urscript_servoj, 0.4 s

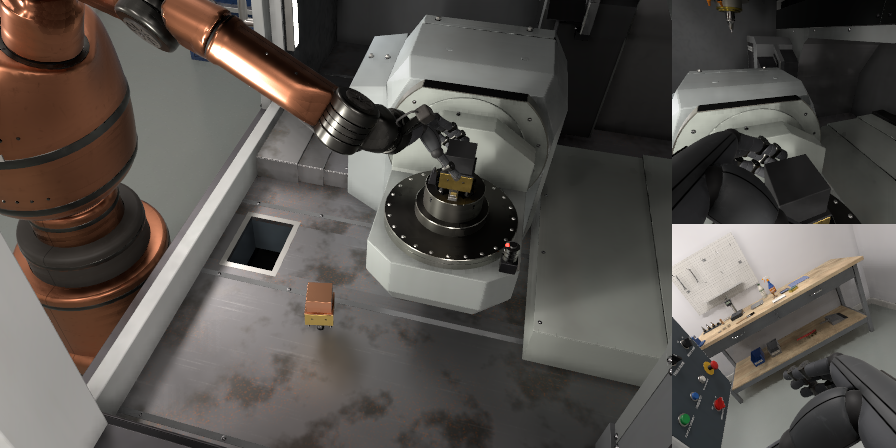R joints -12 29 -2 138 -7 -51 71, 492 -12 481, 45 85 -29, 84 -51 -18, 81, tips 13 -10 103, 18 89 104, 3 90 105, -11 90 102. L joints 59 64 -42 41 143 -45 -19, 105 896 346, -2 77 -64, 100 1 -1, 75, tips 13 5 104, 18 -83 106, 3 -83 105, -10 -84 102. Torso joints 255. Camera 862 915 917, -69 -20 -70, -27 96 0
servoj([-0.2081, 0.5124, -0.0409, 2.4068, -0.1188, -0.8903, 1.2326]) # right
rq_move(0) # right
set_thumb([0.013, -0.010, 0.103]) # right
set_index([0.018, 0.089, 0.104]) # right
set_middle([0.003, 0.090, 0.105]) # right
set_ring([-0.011, 0.090, 0.102]) # right
servoj([1.0255, 1.1189, -0.7354, 0.7111, 2.4960, -0.7846, -0.3401]) # left
rq_move(17) # left
set_thumb([0.013, 0.005, 0.104]) # left
set_index([0.018, -0.083, 0.106]) # left
set_middle([0.003, -0.083, 0.105]) # left
set_ring([-0.010, -0.084, 0.102]) # left
set_torso([0.255])

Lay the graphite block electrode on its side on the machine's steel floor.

servoj([1.0255, 1.1195, -0.7358, 0.7113, 2.4949, -0.7807, -0.3391]) # left
rq_move(40) # left
set_thumb([0.013, -0.001, 0.104]) # left
set_index([0.018, -0.079, 0.106]) # left
set_middle([0.003, -0.078, 0.105]) # left
set_ring([-0.010, -0.079, 0.102]) # left
